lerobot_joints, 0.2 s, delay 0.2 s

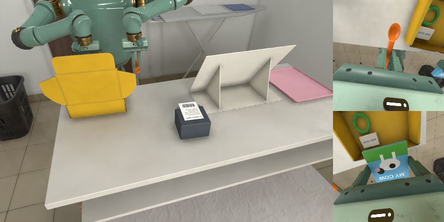R joints 86 19 -71 103 130 -136 132, 460 -48 932, 0 0 -100, 0 -100 0, 99. L joints 120 40 -112 115 126 -90 98, 455 166 932, 0 0 -100, 1 -100 0, 13. Torso joints 257. Base. Camera 1430 147 1400, -77 13 -62, 17 99 -1
{"right_j1.pos": 85.7, "right_j2.pos": 18.8, "right_j3.pos": -70.7, "right_j4.pos": 103.5, "right_j5.pos": 129.7, "right_j6.pos": -136.1, "right_j7.pos": 131.6, "right_grip.pos": 90, "left_j1.pos": 119.9, "left_j2.pos": 40.2, "left_j3.pos": -111.7, "left_j4.pos": 115.0, "left_j5.pos": 125.7, "left_j6.pos": -90.0, "left_j7.pos": 98.0, "left_grip.pos": 12, "t1.pos": 256.8, "forward.pos": 0.0, "left.pos": 0.0, "turn_left.pos": 0.0}

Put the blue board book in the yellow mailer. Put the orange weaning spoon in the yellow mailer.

{"right_j1.pos": 85.8, "right_j2.pos": 18.8, "right_j3.pos": -70.7, "right_j4.pos": 103.5, "right_j5.pos": 129.7, "right_j6.pos": -136.1, "right_j7.pos": 131.7, "right_grip.pos": 85, "left_j1.pos": 119.9, "left_j2.pos": 40.3, "left_j3.pos": -111.7, "left_j4.pos": 115.1, "left_j5.pos": 125.6, "left_j6.pos": -90.0, "left_j7.pos": 97.9, "left_grip.pos": 7, "t1.pos": 256.8, "forward.pos": -0.2, "left.pos": -10.8, "turn_left.pos": 0.0}
